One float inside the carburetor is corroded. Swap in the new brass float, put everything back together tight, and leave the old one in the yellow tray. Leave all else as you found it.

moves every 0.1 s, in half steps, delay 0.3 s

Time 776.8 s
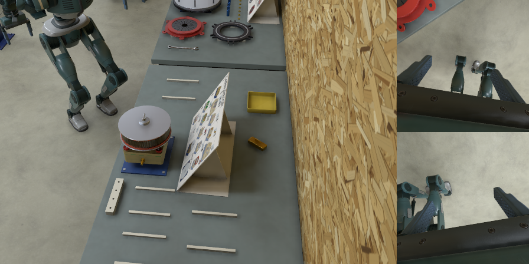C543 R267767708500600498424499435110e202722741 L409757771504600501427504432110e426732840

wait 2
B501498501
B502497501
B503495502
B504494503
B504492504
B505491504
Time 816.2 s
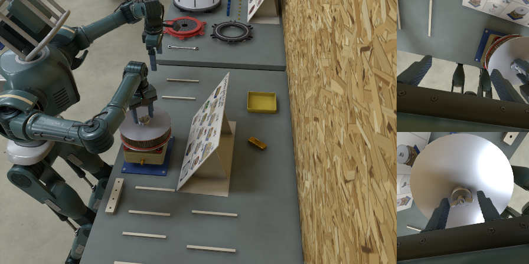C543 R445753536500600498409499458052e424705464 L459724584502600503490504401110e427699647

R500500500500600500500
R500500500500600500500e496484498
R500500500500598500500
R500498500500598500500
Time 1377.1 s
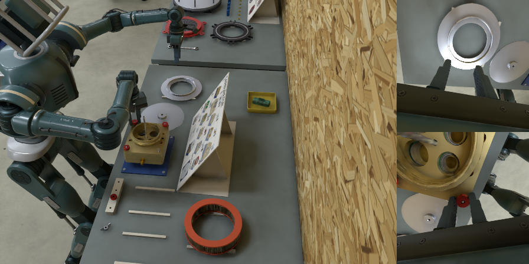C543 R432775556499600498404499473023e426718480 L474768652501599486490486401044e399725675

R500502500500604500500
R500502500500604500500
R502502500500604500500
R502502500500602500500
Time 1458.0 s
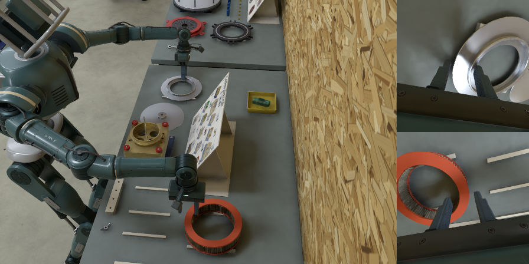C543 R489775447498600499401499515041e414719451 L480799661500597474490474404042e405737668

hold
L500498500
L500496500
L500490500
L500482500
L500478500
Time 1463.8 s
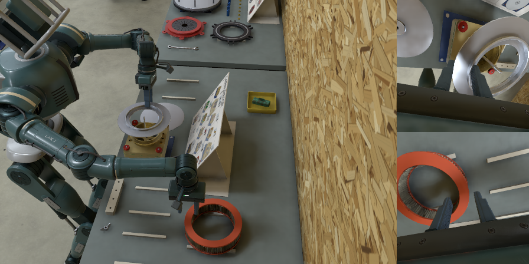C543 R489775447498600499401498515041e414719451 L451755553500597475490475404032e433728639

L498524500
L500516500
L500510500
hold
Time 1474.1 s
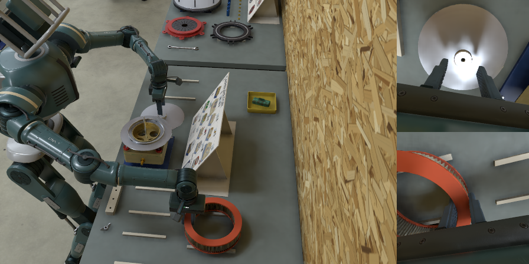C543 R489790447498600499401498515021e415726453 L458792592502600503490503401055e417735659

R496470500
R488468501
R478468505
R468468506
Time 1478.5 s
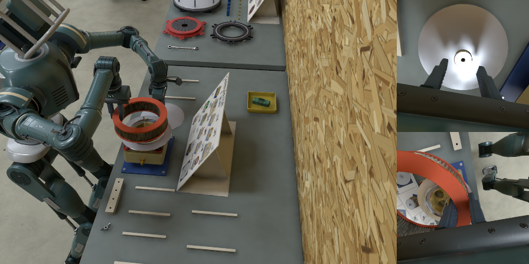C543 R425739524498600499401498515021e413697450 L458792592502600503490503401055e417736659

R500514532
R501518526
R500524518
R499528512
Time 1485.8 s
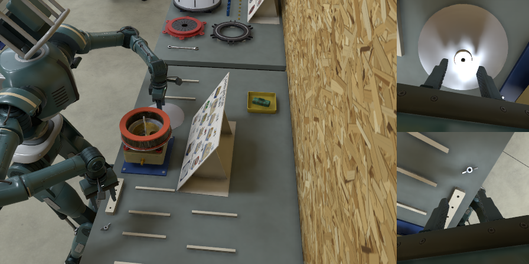C543 R418780456500600499414499448055e355715416 L458792592502600503490503401055e417736659

R498528484500496500500
R499522492
R500518498
R500514502
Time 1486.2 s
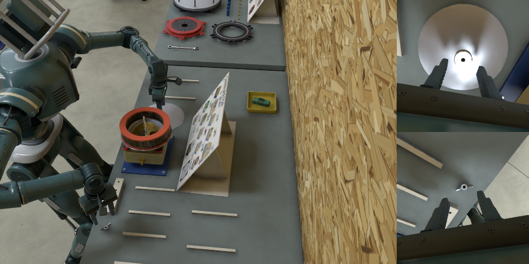C543 R417788449499600499419499442052e352716416 L458792592502600503490503401055e417736659

R500508502
hold
R500500500
hold
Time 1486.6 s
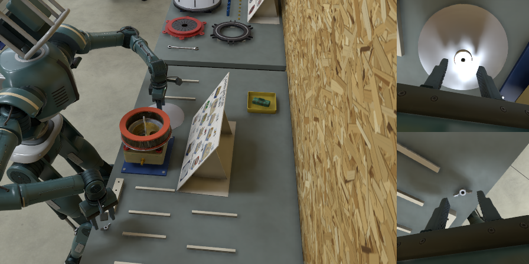C543 R417792448499600499419499441052e352717416 L458792592502600503490503401055e417736659

hold
L500502500
L502506500
L502512500
L502516500
L500520500
L500522498
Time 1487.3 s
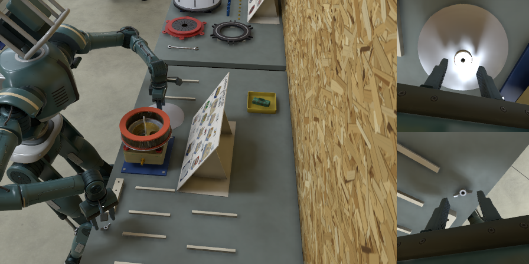C543 R417793448500600499419499442052e352717416 L458793592502600503490503401055e417736659

L500522498
L500522500
L500520500
L500518500
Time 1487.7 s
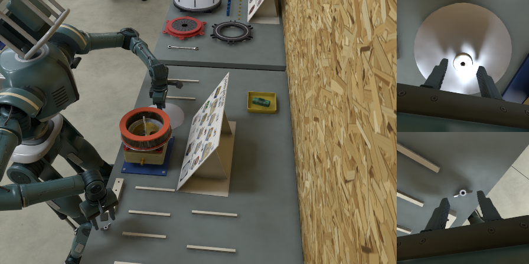C543 R417793448500600499419499442052e352717416 L458797592502600503490503401055e417738658

L500512500
L500506500
hold
hold
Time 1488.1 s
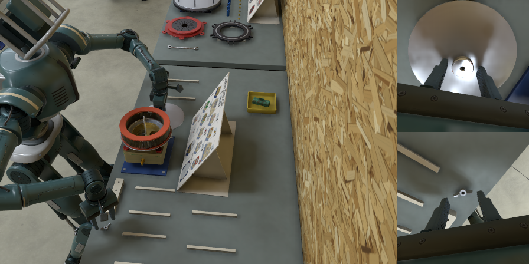C543 R417793448500600499419499442052e352717416 L458801591502600503490503401055e416740658

L500500500500500500460
L500500500500500500460
L500500500500500500460
L500500500500500500460
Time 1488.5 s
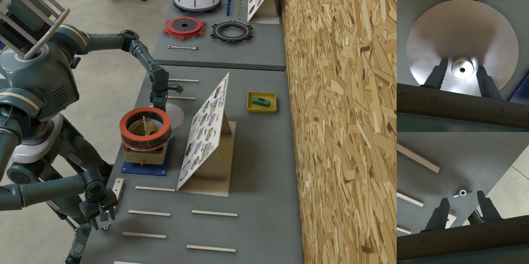C543 R417793448500600499419499442052e352717416 L458802591502600503490503401055e416740658

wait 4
L500498500
L500494500
L500484500
L502476500
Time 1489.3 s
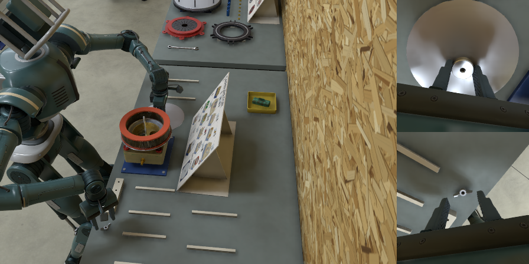C543 R417793448500600499419499442052e352717416 L458802591502600503490504401039e416740658

L502468500
L500460500
L500450500
L500442500
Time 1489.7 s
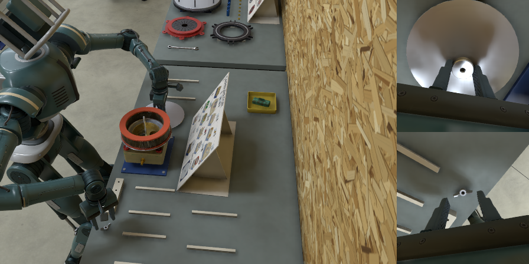C543 R417793448499600499419499442052e352717416 L459799592502600503490504401039e416739658

L498436498
L498434496
L500432498
L500432498
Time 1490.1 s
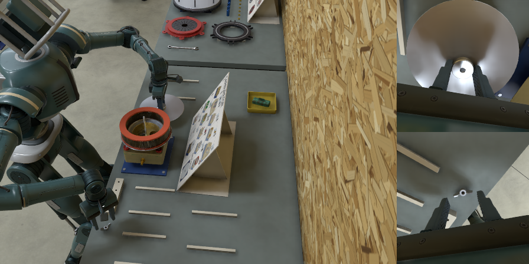C543 R417793448499600499419499442052e352717416 L459787591502600503490503401039e418736659

L500432496e514468496
L500432496e514458496
L497434494e512448499
L497436490e512444497
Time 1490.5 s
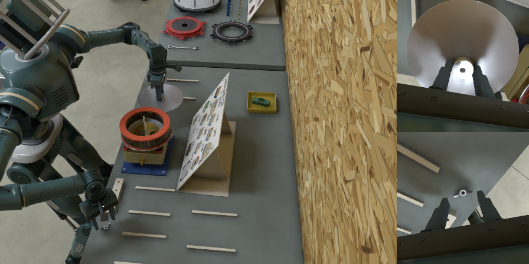C543 R417793448499600499419499442052e352717416 L458772591502600503490503401039e420731658

L496442482e515450488
L497446474e516450482
Re502498500 L496452468e516446480
L494456462e517450476
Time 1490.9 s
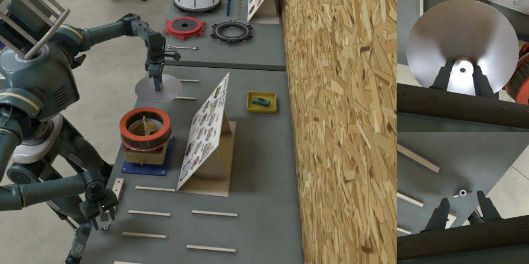C543 R417793448500600499419499442052e352717416 L458758589502600503490503401039e423720657

L491460461e517460470
Re500500500 L493462459e516458468
L493474455
L492482449
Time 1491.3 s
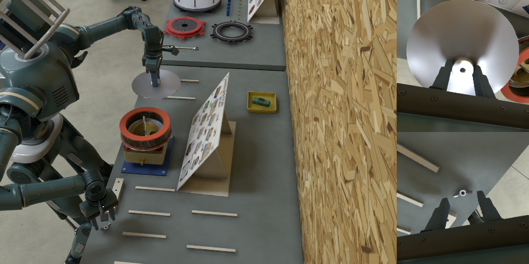C543 R417793448500600499419499442052e352716416 L456748582502600503490504401039e426709653

L492492447
L494496446
L492498445
L492498445
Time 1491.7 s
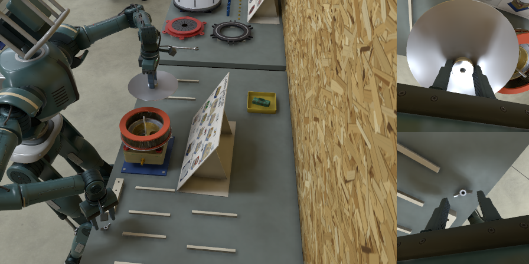C543 R417793448500600499419499442052e352716416 L455743571502600504490504401039e431703645

L492498445e515488454
L492498445
L492496445
L492496447
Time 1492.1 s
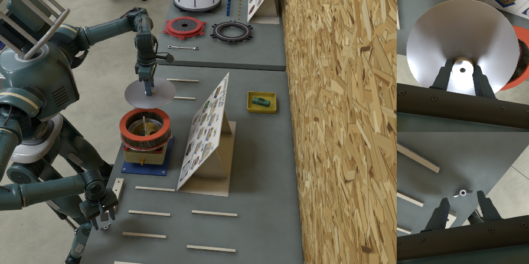C543 R417793448499600499419499442052e352716416 L453743559502600503490504401039e435702634

L492498449
L492500453
L493502460
L494504466
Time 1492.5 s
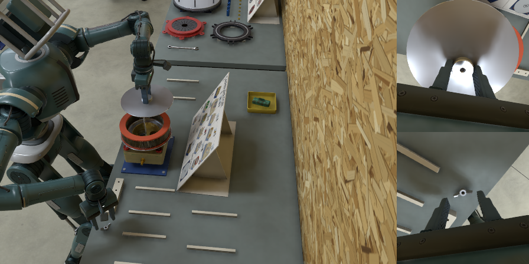C543 R417793448499600499419499442052e352717416 L451743547502600504490504401039e438700623

L495504472
L495504476
L497506478
L498508482
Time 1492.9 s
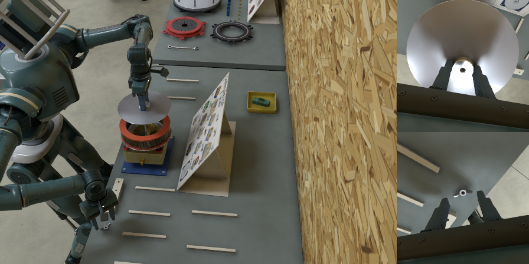C543 R417793448500600499419499442052e352717416 L450744538502600503490504401039e439700615

L499510488
L499512492
L500512496
L500510500
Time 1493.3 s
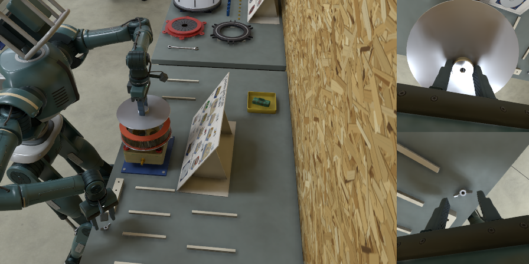C543 R417793448500600499419499442052e352717416 L449746534502600503490504401039e440700610

L500508500
L500504500
hold
hold
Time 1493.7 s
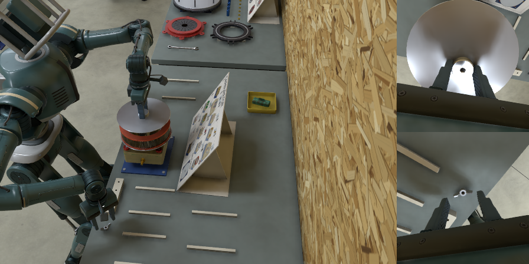C543 R417793448500600499419499442052e352717416 L449749533502600503490503401039e440702610

hold
L498498502
L498500502
hold
L500502500
L500502500
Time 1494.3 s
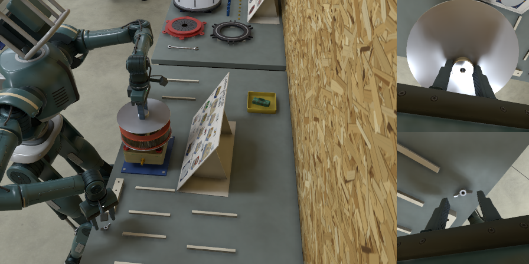C543 R417793448500600499419499442052e352717416 L449749533502600503490503401039e440702610

L498502500
L498502502
L500502502
L500502500
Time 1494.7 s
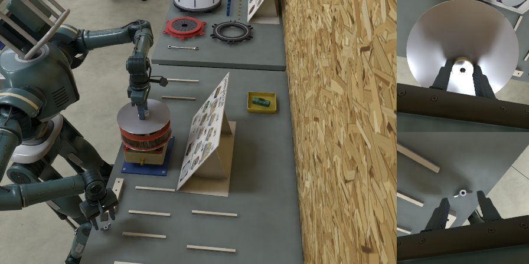C543 R417793448500600499419499442052e352717416 L449750533502600503490503401039e440703610

L500502498
L500502498
L500502500
L500502500
